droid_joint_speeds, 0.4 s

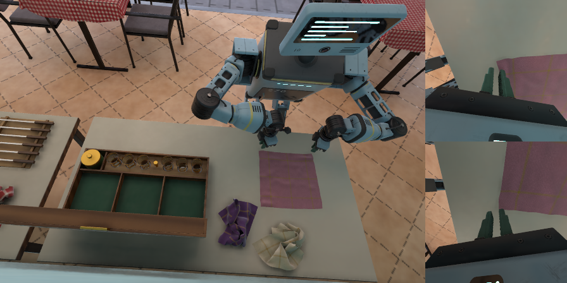R joints 129 32 -107 130 88 -75 -12, 362 -107 55, 0 0 -100, 95 31 0, 15. L joints 96 43 -73 133 78 -102 159, 363 157 55, 0 0 -100, 95 -31 0, 12. Torso joints 371. Base. Camera 928 -393 1022, -50 3 -86, -5 100 6

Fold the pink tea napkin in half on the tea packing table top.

[0.03, -0.01, 0.03, -0.01, 0.05, -0.04, -0.01, 0.85, 0.03, -0.02, 0.03, 0.00, 0.04, -0.03, 0.02, 0.89, 0.000, 0.000, 0.000, 0.000]
